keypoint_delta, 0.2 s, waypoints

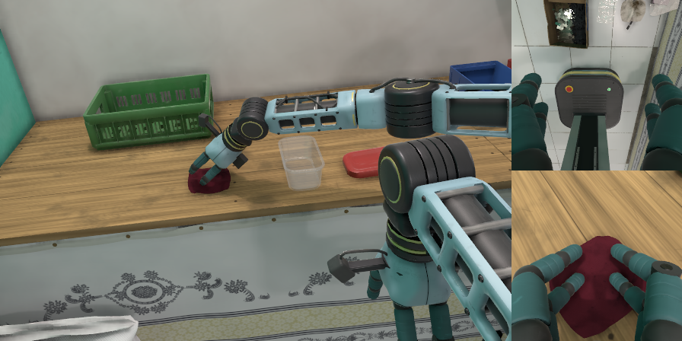R -172 554 918, -61 72 33, 47 0 88, 29, tips 19 -23 131, 19 23 131, -19 23 131, -19 -22 131. L 138 460 361, 0 100 0, -7 0 100, 112, tips 19 66 131, 19 -66 131, -19 -66 131, -19 66 131. Camera 581, -5 52 85, 100 9 0

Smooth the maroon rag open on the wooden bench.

R520504491498500497503500505t500500500m500500500r500500500 L500500501
